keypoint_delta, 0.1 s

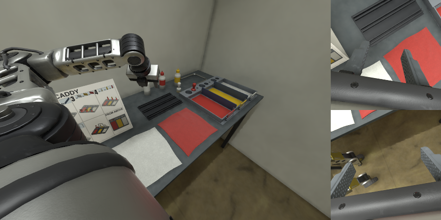R 354 183 53, -25 84 49, 89 0 45, 110. L -74 252 452, 6 81 58, 99 1 -12, 54. Base. Head 42 42. Camera 1362, 0 67 74, 100 0 0

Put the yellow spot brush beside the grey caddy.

R500500500 L472490501496510486497505492 B500500500
